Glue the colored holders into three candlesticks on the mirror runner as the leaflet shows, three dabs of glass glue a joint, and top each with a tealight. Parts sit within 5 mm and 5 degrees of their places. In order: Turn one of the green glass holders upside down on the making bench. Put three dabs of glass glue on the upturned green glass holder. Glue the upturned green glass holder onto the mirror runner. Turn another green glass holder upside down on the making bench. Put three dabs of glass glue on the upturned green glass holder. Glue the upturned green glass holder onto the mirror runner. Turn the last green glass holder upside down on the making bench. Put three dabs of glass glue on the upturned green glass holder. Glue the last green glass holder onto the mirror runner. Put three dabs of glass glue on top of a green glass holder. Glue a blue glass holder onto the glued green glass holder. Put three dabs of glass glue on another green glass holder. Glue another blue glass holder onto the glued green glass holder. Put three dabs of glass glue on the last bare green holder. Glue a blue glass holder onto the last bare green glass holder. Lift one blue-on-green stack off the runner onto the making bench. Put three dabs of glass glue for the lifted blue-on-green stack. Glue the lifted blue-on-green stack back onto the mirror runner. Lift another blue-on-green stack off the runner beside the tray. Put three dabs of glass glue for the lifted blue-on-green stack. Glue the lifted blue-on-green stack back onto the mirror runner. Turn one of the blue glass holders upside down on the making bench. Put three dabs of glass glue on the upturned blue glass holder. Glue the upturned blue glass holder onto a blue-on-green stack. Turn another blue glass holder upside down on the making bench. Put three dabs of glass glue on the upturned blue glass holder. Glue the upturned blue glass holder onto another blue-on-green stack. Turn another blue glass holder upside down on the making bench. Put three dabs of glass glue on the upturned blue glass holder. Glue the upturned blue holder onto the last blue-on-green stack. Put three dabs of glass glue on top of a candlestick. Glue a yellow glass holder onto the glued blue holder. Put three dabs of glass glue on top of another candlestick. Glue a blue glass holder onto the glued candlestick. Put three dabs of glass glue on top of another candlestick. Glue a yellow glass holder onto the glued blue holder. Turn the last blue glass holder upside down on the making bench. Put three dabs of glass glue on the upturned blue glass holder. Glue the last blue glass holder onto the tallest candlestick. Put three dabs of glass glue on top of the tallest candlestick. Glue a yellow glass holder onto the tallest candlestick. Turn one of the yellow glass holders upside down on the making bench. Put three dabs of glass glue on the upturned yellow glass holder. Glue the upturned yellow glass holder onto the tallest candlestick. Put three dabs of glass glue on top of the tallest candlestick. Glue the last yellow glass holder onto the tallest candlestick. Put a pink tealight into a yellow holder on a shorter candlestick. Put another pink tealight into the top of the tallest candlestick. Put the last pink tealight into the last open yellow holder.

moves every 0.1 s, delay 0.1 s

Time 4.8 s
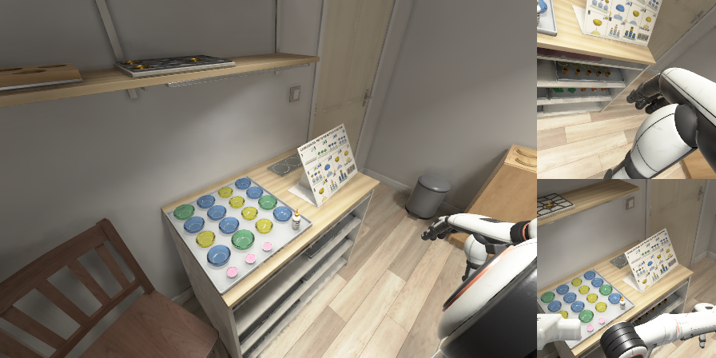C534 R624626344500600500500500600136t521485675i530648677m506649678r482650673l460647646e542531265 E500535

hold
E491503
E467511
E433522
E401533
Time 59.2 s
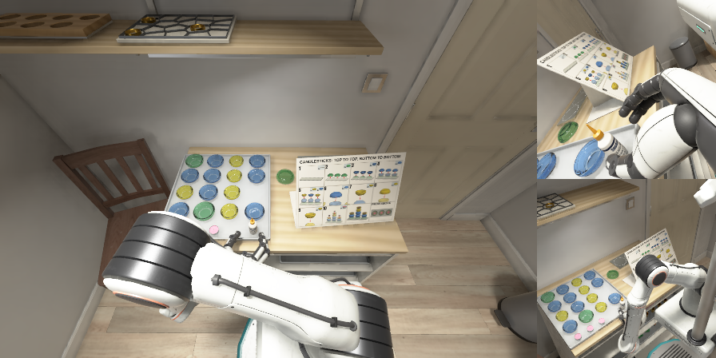C549 R483684342517535592598499483065t521523677i533610678m509610678r486557594l470556585e467567282 E500550

R502502505
R502503505
R502503505
R501502505
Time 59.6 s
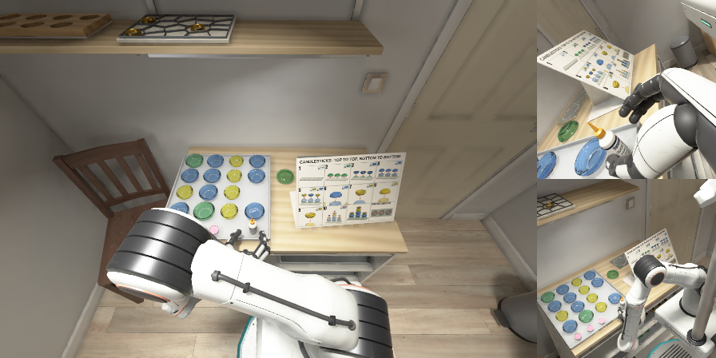C549 R483686344517535592598499483065t521523677i533610678m509610678r486557594l470556585e467568283 E500550

R501502504
R501502504
R502502505
R502502505
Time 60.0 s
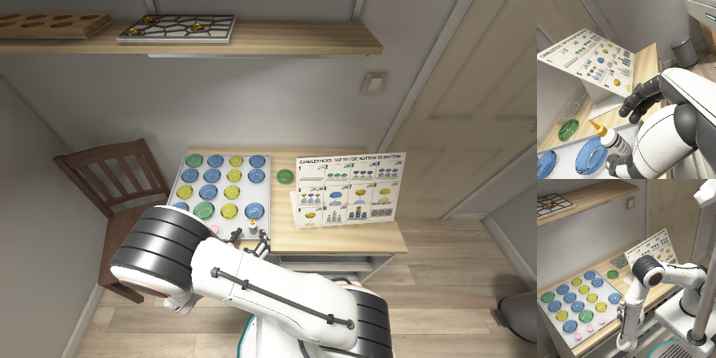C549 R484687346516535592598499483065t521523677i533610678m509610678r486557594l470556585e467569285 E500550

R501503504
R501503504
R502502504
R502502504
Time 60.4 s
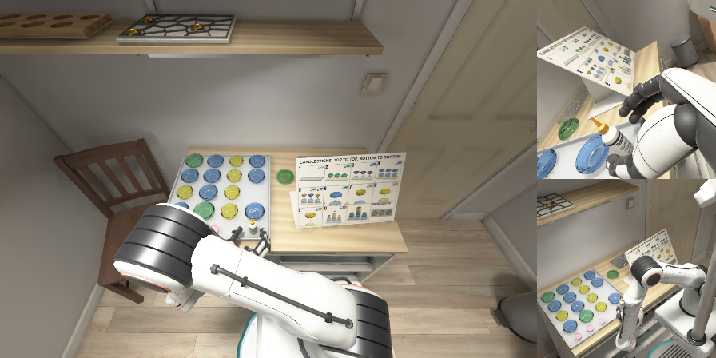C549 R484688348517535592598499482065t521523677i533610678m509610678r486557594l470556585e466570287 E500550

R501502505
R501502505
R502502505
R502502505
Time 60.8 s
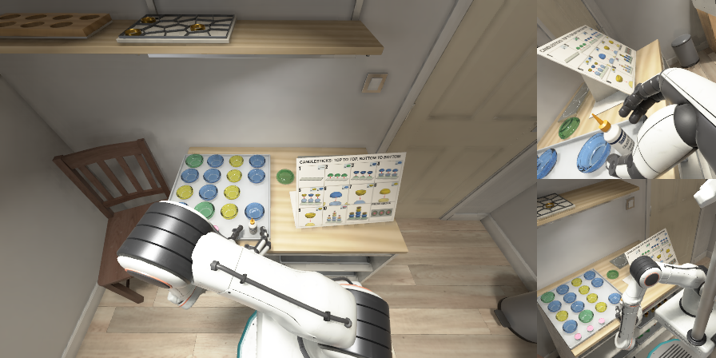C549 R484689350517535592598499483065t521523677i533610678m509610678r486557594l470556585e466571288 E500550

R502502505
R501502505
R501502504
R501502504
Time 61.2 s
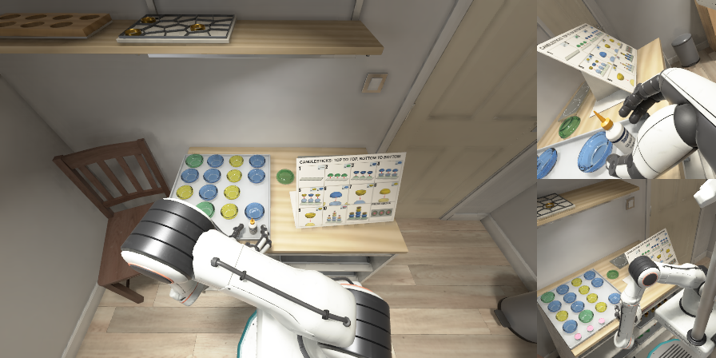C549 R484690353517535592598499483065t521523677i533610678m509610678r486557594l470556585e466572290 E500550

R502502505
R502502505
R502502503
R502501502
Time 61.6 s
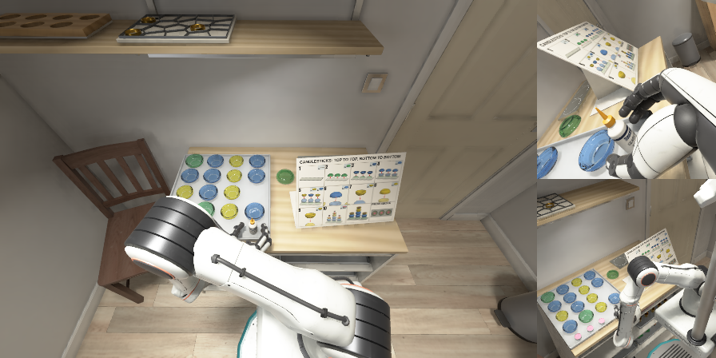C549 R485692355517535592598499483065t521523677i533610678m509610678r486557594l470556585e466573292 E500550

hold
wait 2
Rt500505500i500494500m500495500
hold
Ri500494500m500495500
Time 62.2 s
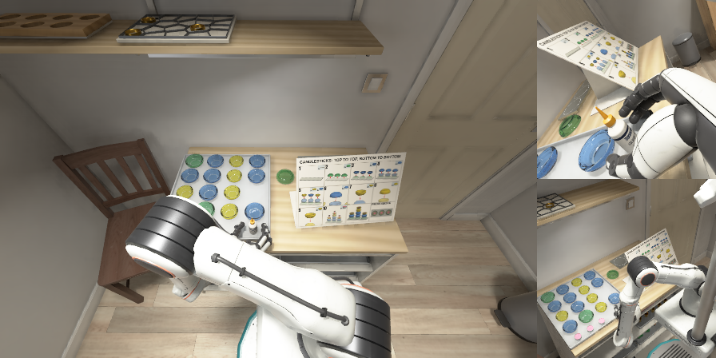C549 R485692355516535592598499483063t521524677i533609678m509609678r486557594l470556585e466574292 E500550

Rt500504500i500494500m500495500
Rt500504500i500494500m500495500
Rt500504500i500494500m500495500
Rt500504500i500494500m500495500
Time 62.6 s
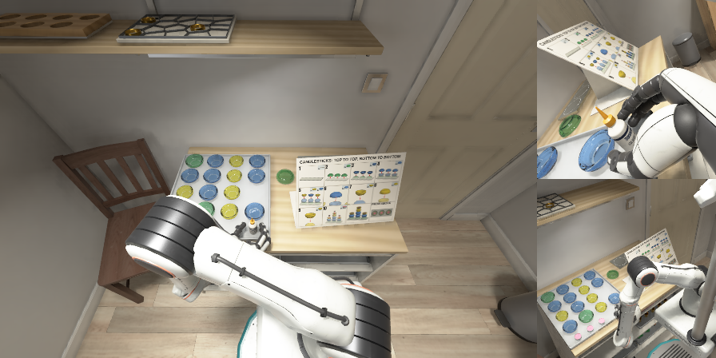C549 R485692355516535592598499483049t522530677i533600678m509602678r486557594l470556585e466574292 E500550

Rt500504500i500494500m500495500
Rt500504500i500494500m500495500
Rt500505500i500494500m500495500
Rt500505500i500494500m500495500
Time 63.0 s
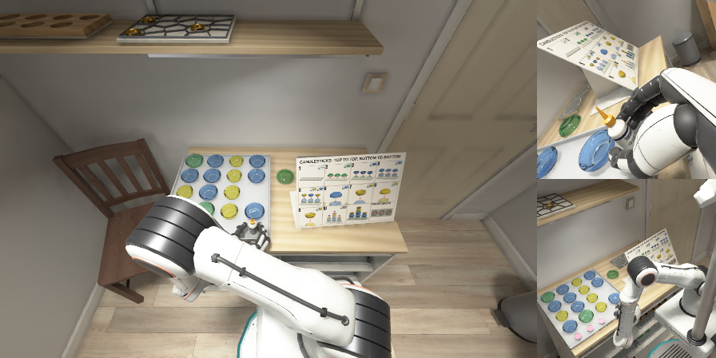C549 R485692355516535592598499483038t522535677i533592678m509595678r486557594l470556585e466574292 E500550

Rt499505500i500493500m500495500
Rt499501500i500496500m500495500
Ri500499499m500495500
Rt500504499i500496499m500499499
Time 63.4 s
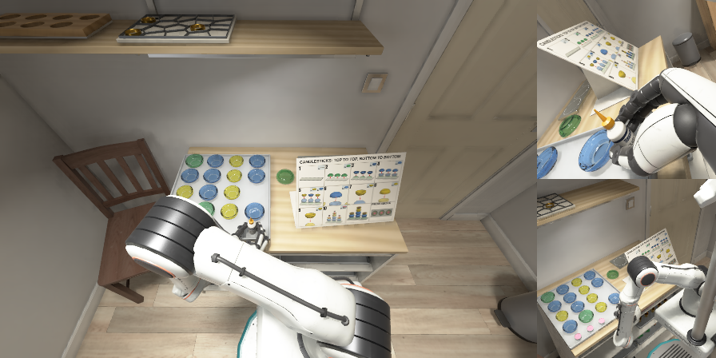C549 R485692355516535592598499483029t521538677i534587679m509589678r486557594l470556585e466574292 E500550

Rt500509498i499495499m500499499r500500497l500500497
Rr500500496l501500496
Rr500500496l501501496
Rm500498499r500500496l501501496
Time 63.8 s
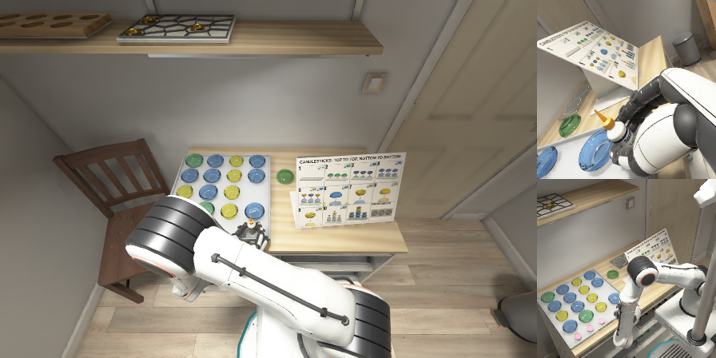C549 R485692355516535592598499483028t521538677i534586679m509589678r486557591l470556582e466574292 E500550

R501498500t501507499r500500496
R501495500r500501496l500501497
R501490499
R501484498
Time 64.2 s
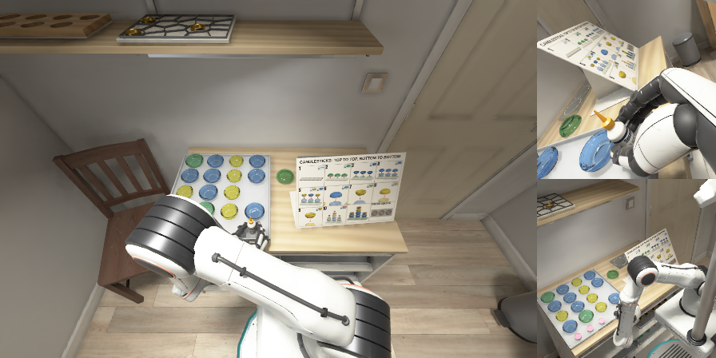C549 R485691355516535592598499483028t521538677i534586679m509589678r486557586l470557578e466573292 E500550

R500479498500501501500r499502498l500500499
R500476498
R500476500502501502500
R500480502504502504500
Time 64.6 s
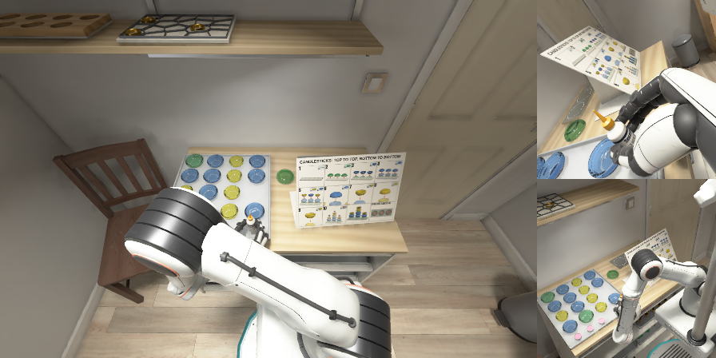C549 R485683354517536592598500482028t521538677i534586679m509589678r486559584l469558576e471565290 E500550

R498486504506504508500
R497491507508505511500
R497494509509505512500
R497495510509505513500
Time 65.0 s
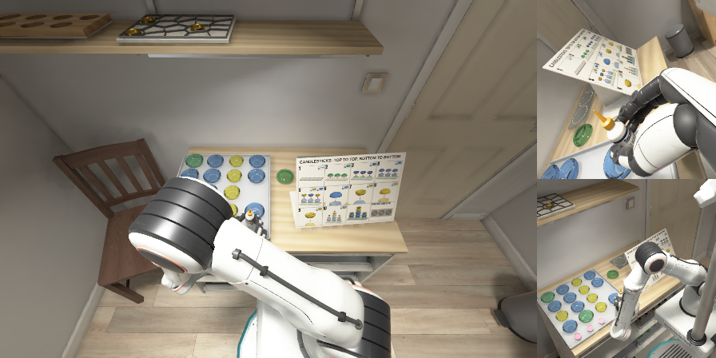C549 R484676356517531594597513478028t521538677i534586679m509589678r486560584l469557576e475560290 E500550

R497496511509506513500
R497497511509506513500
R497496511509506514500
R498496510509506513500
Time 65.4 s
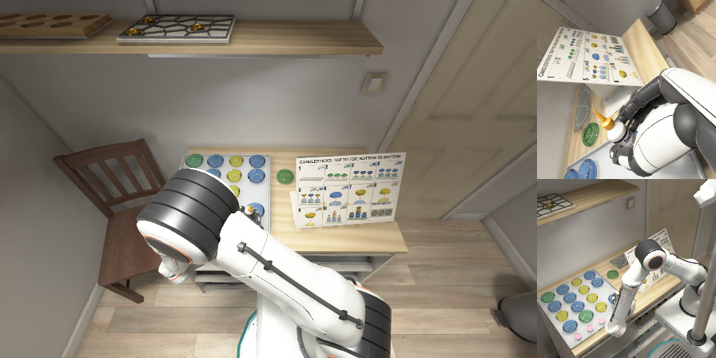C549 R482674361521521596590535473028t521538677i534586679m509589678r486560584l469557576e477559293 E500550

R499496510509507513500
R498495512509507513500
R498495513509507513500
R499496513508507513500
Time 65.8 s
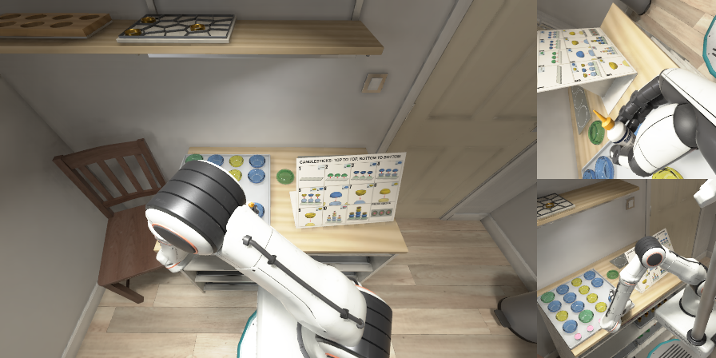C549 R481672366528512595578556470028t521538677i534586679m509589678r486560584l469557576e479558296 E500550

R500496513508507513500
R501496514509508512500
R501496515508508512500
R501497516508508512500
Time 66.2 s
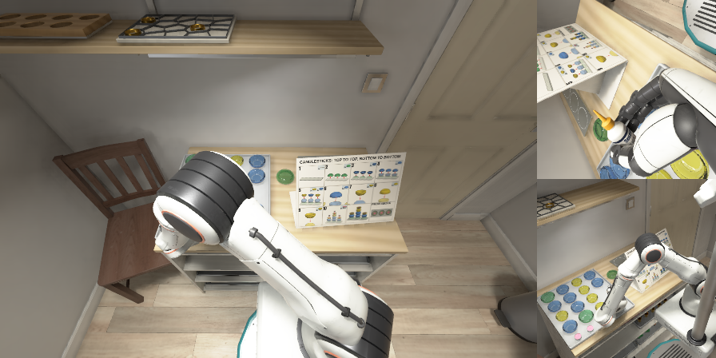C549 R481670372538505592561573471028t521538677i534586679m509589678r486560584l469557576e481557299 E500550

R503496518508509512500
R504496520508509512500
R505496522508509512500
R507496524509510512500
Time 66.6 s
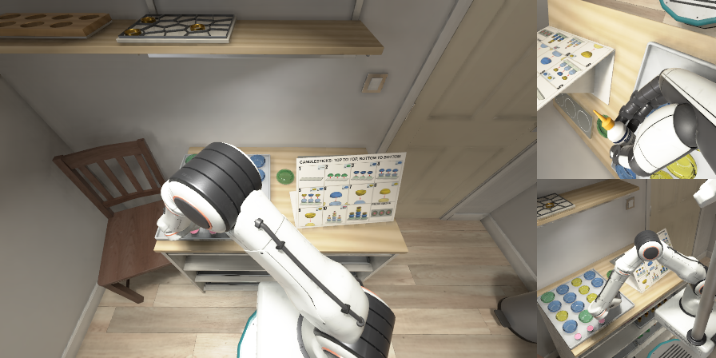C549 R483668380550501587543586474028t521538677i534586679m509589678r486560584l469557576e484557303 E500550

R509497525508510511500
R511497528508511510500
R515498530507511510500
R518498534507512510500
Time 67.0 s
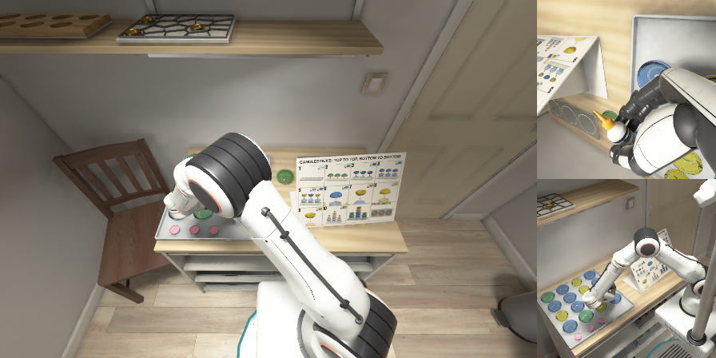C549 R487667391564500577524595480028t521538677i534586679m509589678r486560584l469557576e487558310 E500550

R522498536507512509500
R527498538507512508500
R532498538507512507500
R536499539506511507500
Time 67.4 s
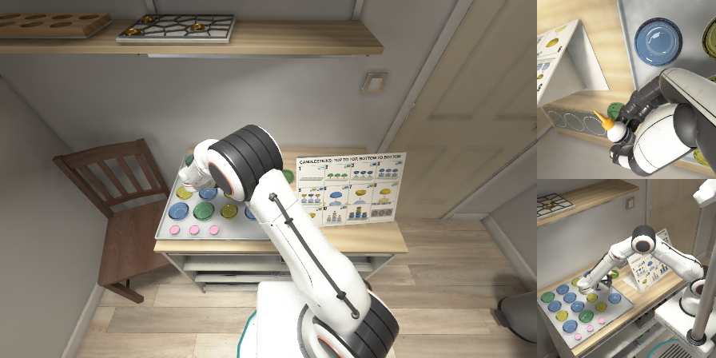C549 R497667406578502563507599488028t521538677i534586679m509589678r486560584l469557576e493561319 E500550

R538501537505511506500
R540501534505510505500
R543501532505510504500t502507498i500495498
R544500530505510504500
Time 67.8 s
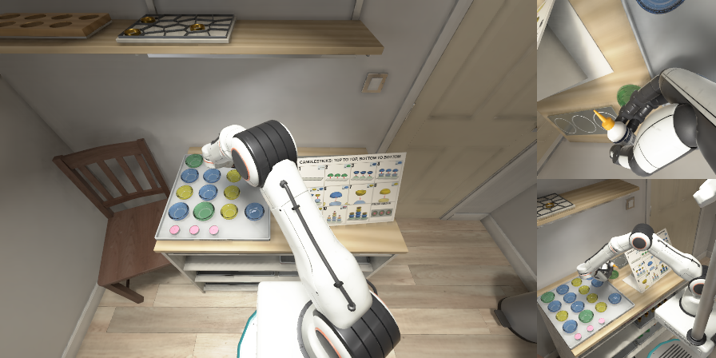C549 R514667422588505548497600496028t521538677i534586679m509589678r486560584l469557576e500566329 E500550

R546500529505510504500
R546501526506509503500
R547502525506509503500
R549503524507509503500
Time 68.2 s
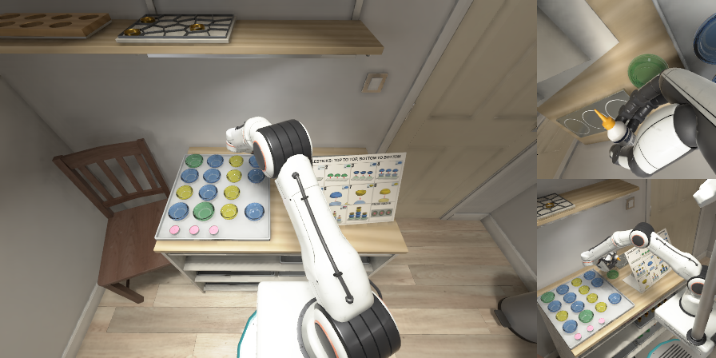C549 R534668434594506533492600505028t522538676i534586678m509589678r486560584l469557576e509572338 E500550

R552502522508510503500
R553502519508510503500
R552502517509510503500
R550502515511510503500
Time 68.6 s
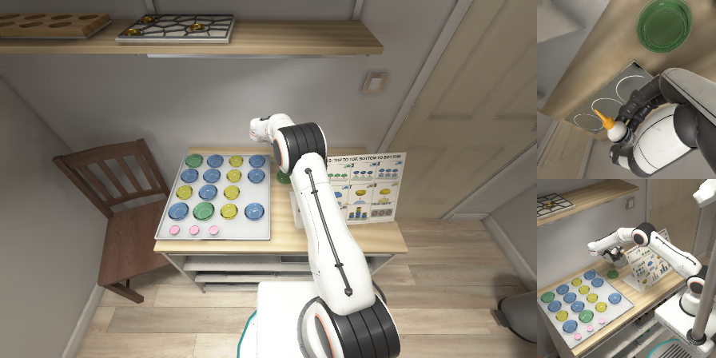C549 R556670443598508517489598517028t522539676i535586678m509589678r486560584l469557576e519578345 E500550

R547502513512511503500
R544502511512511503500
R539502510513510503500
R536502509513509503500
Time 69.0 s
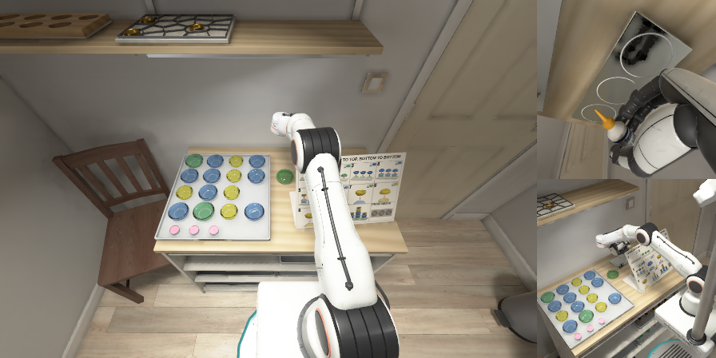C549 R577671449599511501489593536028t522539676i535586678m509589678r486560584l469557576e529584349 E500550

R532502507513509503500
R530503505514509503500
R528501505515509503500
R525500506514509503500
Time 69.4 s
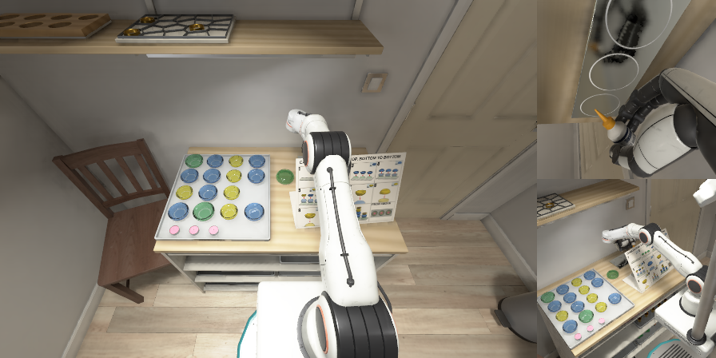C549 R592673451598517487493583555028t522539676i535586678m509589678r486560584l469557576e536588351 E500550

R522500506514508503500
R522501506515508503500
R520500506515508504500
R520500506515508504500
